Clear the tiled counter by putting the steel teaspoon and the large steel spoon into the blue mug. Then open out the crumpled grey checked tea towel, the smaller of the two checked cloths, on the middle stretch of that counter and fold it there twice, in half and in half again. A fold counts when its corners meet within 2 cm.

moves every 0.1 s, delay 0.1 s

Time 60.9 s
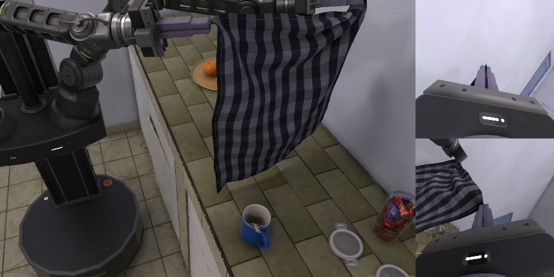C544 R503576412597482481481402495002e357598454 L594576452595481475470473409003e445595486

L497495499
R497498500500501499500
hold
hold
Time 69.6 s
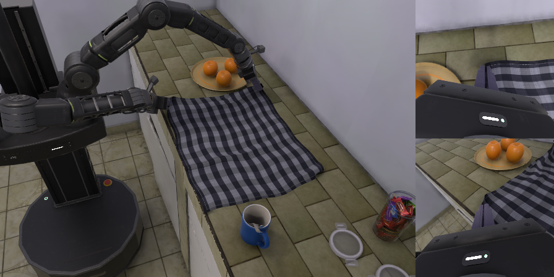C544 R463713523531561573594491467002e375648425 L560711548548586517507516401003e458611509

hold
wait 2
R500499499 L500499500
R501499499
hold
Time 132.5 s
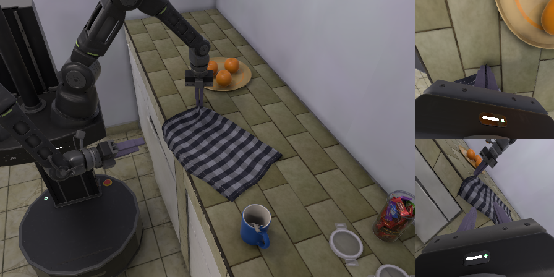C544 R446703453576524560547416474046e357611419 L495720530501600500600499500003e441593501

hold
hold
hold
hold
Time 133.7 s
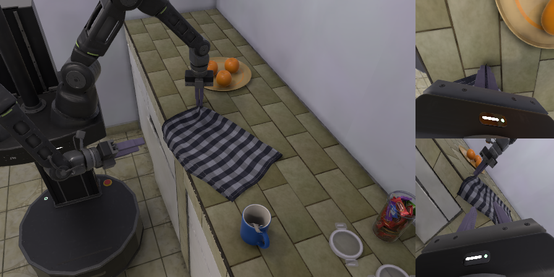C544 R446703453576524560547416474046e357611420 L495720530501600500600499500003e441593501

hold
hold
hold
hold
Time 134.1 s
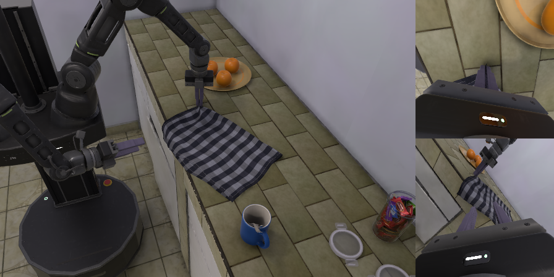C544 R446703453576524560547416474046e357611420 L495720530501600500600499500003e441593501

hold
hold
hold
hold
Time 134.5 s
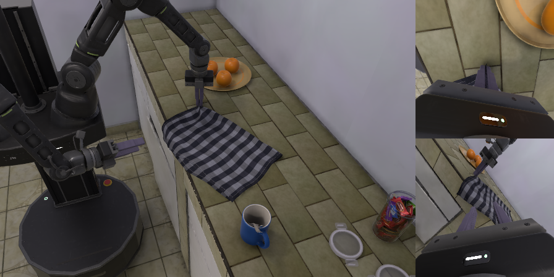C544 R446703453576524560547416474046e357611420 L495720530501600500600499500003e441593501

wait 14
R498505508498495495504 L503496504500501501500
R498510515495489489500 L508492507
R498513519494487487500 L511493509500502500500
R498513520494488487500e513526494 L511496509500504499500
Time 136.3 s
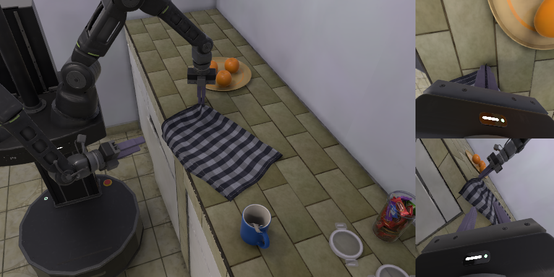C544 R446706457571520567540410483046e360616419 L498718532500600500600500499003e442593501

R500514523495488487500e511529491 L511498509500504499500
R503514526495488486500e510533490 L510499509500504500500
R506515531496489486500e512536494 L510500509500504500500
R508516534497489486500 L510500508500504500500
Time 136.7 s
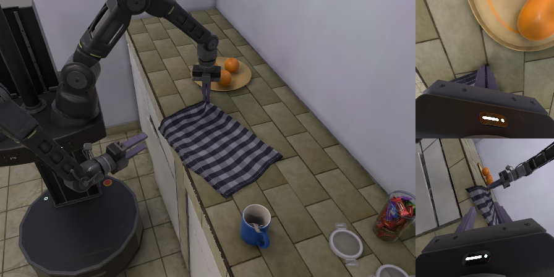C544 R448713468561511578523403496050e365628415 L503717536500600500600500493003e445596502

R508516536497489486500e517537510 L507499505
R508515534496490487500e512537506 L502499502
R505509522497494491500
R502503508
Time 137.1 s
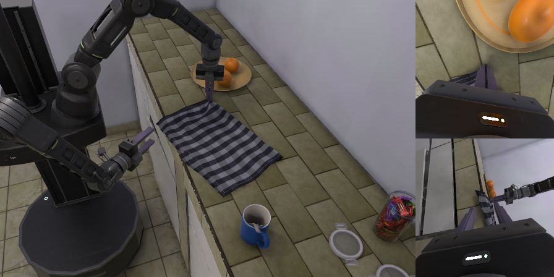C544 R452720483550504587503400503050e371645417 L506718537500600500600500490003e447598503

hold
R499499500500500500500
hold
hold
R503500522500500500508
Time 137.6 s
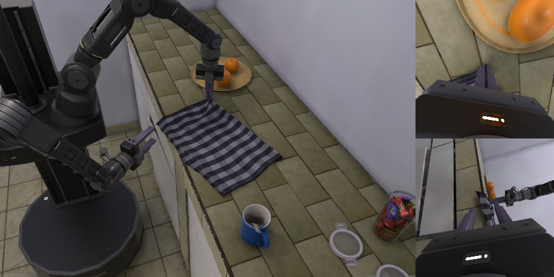C544 R452720484549504587501400504050e372647418 L506718537500600500600500490003e447598503

R507500542
R507500540
R507500526 L499499501
R508499519
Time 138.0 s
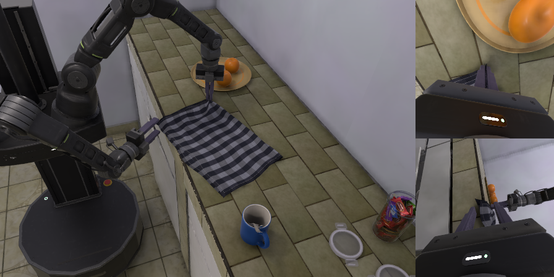C544 R455720498549504587501400504054e375648423 L506718537500600500600500490003e447598503

R508499517500500500460
R505499510500500500460
R501498503500500500460
hold
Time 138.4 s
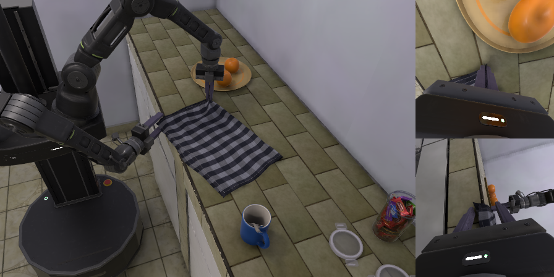C544 R458720503549504587501400503058e376650428 L506718538500600500600500490003e447598503

hold
R499500500500500500460
R499500500500500500460
hold
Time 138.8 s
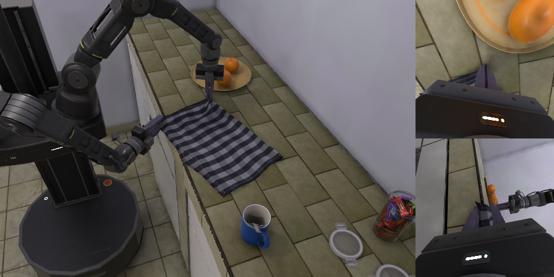C544 R458720503549504587502400503026e376650427 L506717538500600500600500490003e447598503

hold
hold
hold
hold
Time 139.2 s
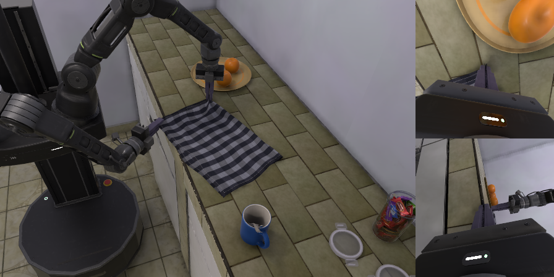C544 R458720503549504587502400503003e376650427 L506718538500600500600500490003e447598503

hold
R505478495500503506500 L502482491501505497500
R512459489500505512500 L505466483503511494500
R512460485502505514500 L506466480503513495500
R511471485505506514500 L507475482501514498500
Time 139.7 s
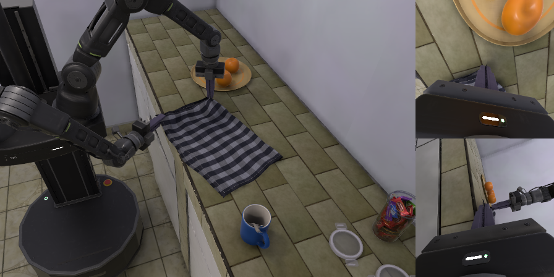C544 R461711501552508585511401503003e375640426 L507710534505600502598496482003e441593502

R512478485507508514500 L509481483500516500500
R511480484509509514500 L509482483501517500500
R511480483509509514500 L509482482501517500500
R511480482509508515500 L510482481501516500500
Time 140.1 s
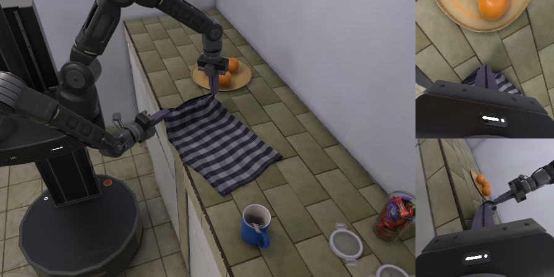C544 R466701494559512580532406491003e371630425 L511701526507600502591495460003e437590500

R512481481509508515500 L511482481500516500500
R512482481508509514500 L511483480500517500500
R512483481509509514500 L511484480501517500500
R511483481510509514500 L511485480501516500500
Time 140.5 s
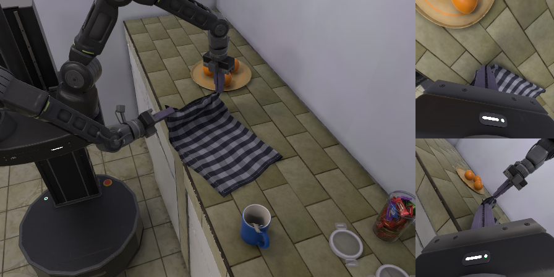C544 R472692486566516574549417473003e367623423 L516693517507600501578495438003e436589499

R511485481510509513500 L511486481501516500500
R511486483511509512500 L510487482501516500500
R511487483511510512500 L510488482501516500500
R511488482511510512500 L510489482500517500500
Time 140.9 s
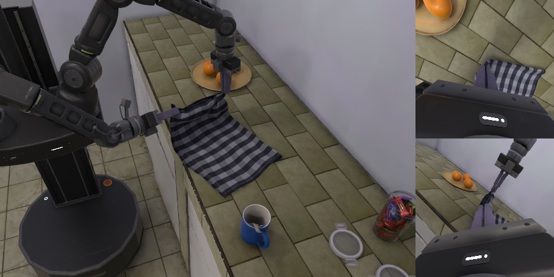C544 R477686478572518567560434454003e364619422 L521687509507600501560497420003e437590498

R511488482511510511500 L510490482500517500500
R511489482511509511500 L510491482501516500500
R511492482512509512500 L511492481501516500500
R511494482512510512500 L511494481501516500500
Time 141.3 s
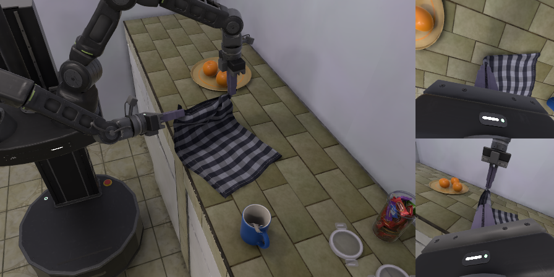C544 R483681469578521560562455435003e362616422 L526683501507600500538498408003e440591496

R512496482511510512500 L511497481501516500500
R511499482511510511500 L510498481501516500500
R511501482512510510500 L510501482501516499500
R511502483513511509500 L510503483501516499500
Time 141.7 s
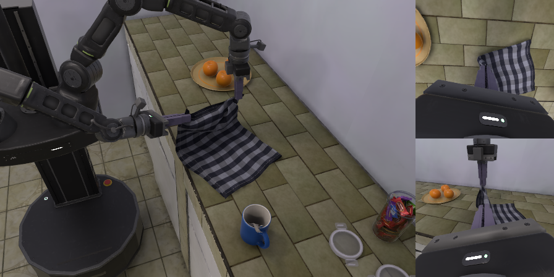C544 R488680461582525552557479421003e362616422 L531682492507600500514499401003e444594494

R511504483514511508500 L510504482500516500500
R510506483514511508500 L510506482500516500500
R510508482513511508500 L510508483501516499500
R510510482513511508500 L510509482501516499500e513512497
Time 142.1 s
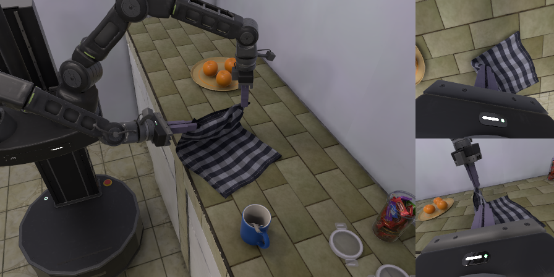C544 R494682453586526544544504410003e363619420 L536684484507600499490500401003e449598491

R511511483513510508500 L510510482501516499500
R511510483513510508500 L510511483501515499500
R510511483513511509500 L510511483501516500500
R510512482513511508500 L510511483501516500500
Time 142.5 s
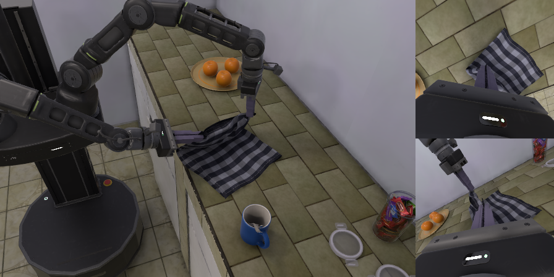C544 R499687445589530536528527408003e365624419 L541689476507600500466502406003e454603489

R511514480512512507500 L512513481500515498500
R513517476511512507500 L514516476500515496500
R518522469509514506500 L519521470500515494500
R521527462507515505500 L524526465500515493500
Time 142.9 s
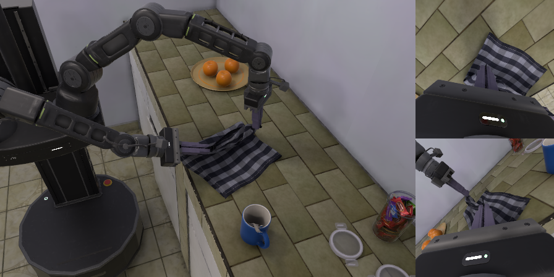C544 R505694436590534526508547412003e368630419 L547696467509600498445504417003e460610486

R521529461506515505500 L525527465500514492500
R520526464506515505500 L522524467500513492500
R513515477503510503500 L514514479500508494500
R505504492 L506505492500503497500
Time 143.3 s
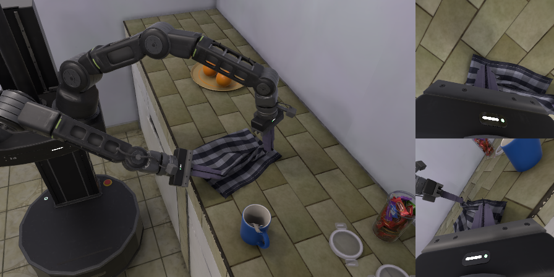C544 R514707420591540510485556418003e375645425 L558708451518598496429510431004e466621479

hold
R497499500500501500500
hold
hold
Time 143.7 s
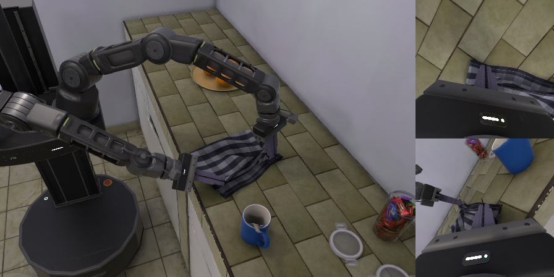C544 R516708417591541507481556419003e377649428 L560709449520598495427512432004e467623477

R499505500 L500503500
R501511498 L502507499
R502514498 L503509498
R501513498500500500537 L502507498
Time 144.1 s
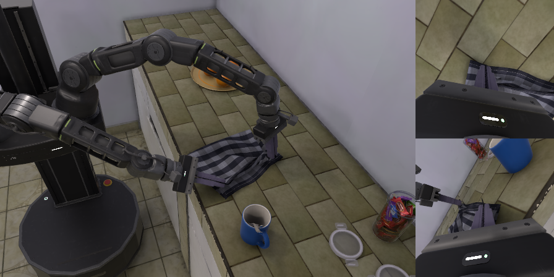C544 R517711417591541507481556419003e377652429 L560711448520598495427512432004e467625477

L500503499
R498498500
R497494500 L499499501
R497494501
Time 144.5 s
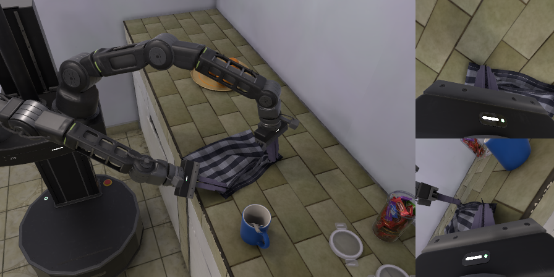C544 R518714416591541507481556419007e378658431 L561713448520598495427512432003e468627476

R498494501
R498495502
hold
R496497500
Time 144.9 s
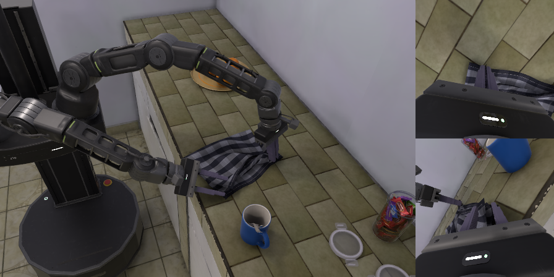C544 R518712416591541507481556419040e378656431 L561714448521598495427512432003e468627476

R488494497
R479490496
R475485497
R473481499
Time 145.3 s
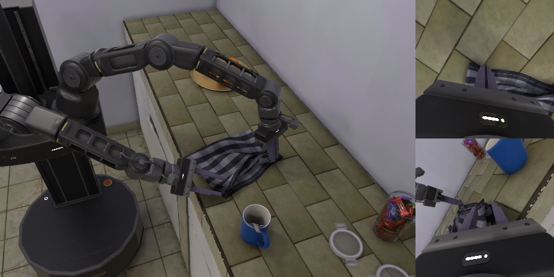C544 R514710414591541507481556420040e375648424 L561714448521598495427512432003e468627476

R472477499
R473477498
R481485499
R491493500
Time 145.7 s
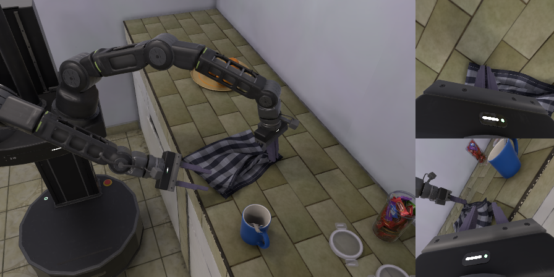C544 R503701413591541507481556420040e367631417 L561713448521598495427512432003e468627476

R497498500
hold
hold
hold
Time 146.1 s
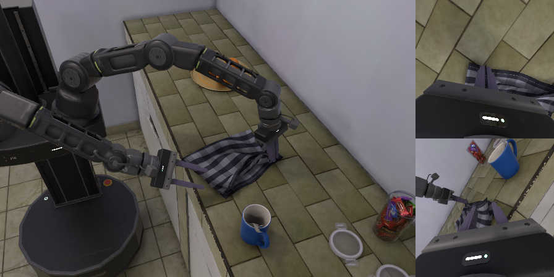C544 R501699413591541507481556419040e366629417 L561714448521598495427512432003e468628476

hold
L499495499501506498500
R498499501 L499491498502511496540
L499492499502508497540
L499497500501502499540
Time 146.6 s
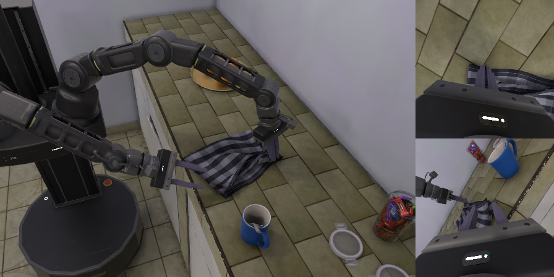C544 R501699413591541507481556419040e366629417 L561712447523597495421516440003e467625477

L499499500500500499540
L499499501500500499540
L498498501500500500540
L498499501500500500540
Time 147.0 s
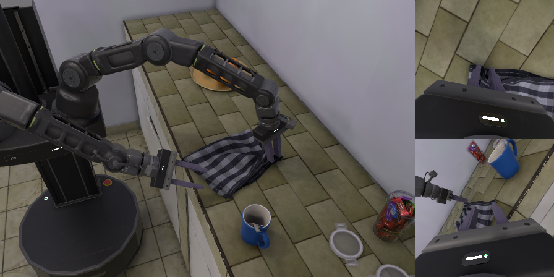C544 R501699413591541507481556419040e366629417 L561711447524597495421517441027e467624477

hold
hold
hold
hold
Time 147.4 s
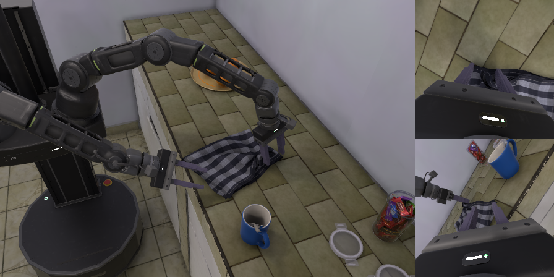C544 R501699413591541507481556419040e366629417 L561712447524597495421517441062e467624477

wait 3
L499497501499499500500
L502487502498496498500
L504477504497493496500
L504473505496492495500
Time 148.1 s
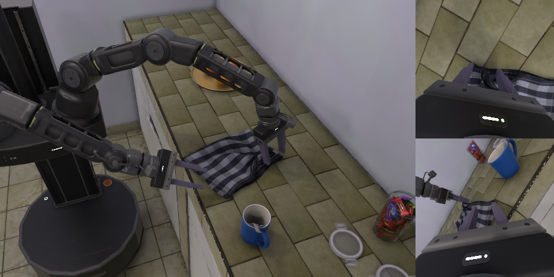C544 R501700413591541507481556419040e366629417 L562710447525597495423517438062e466623477

L504475505497492495500
L503483503498495497500
hold
L499498501
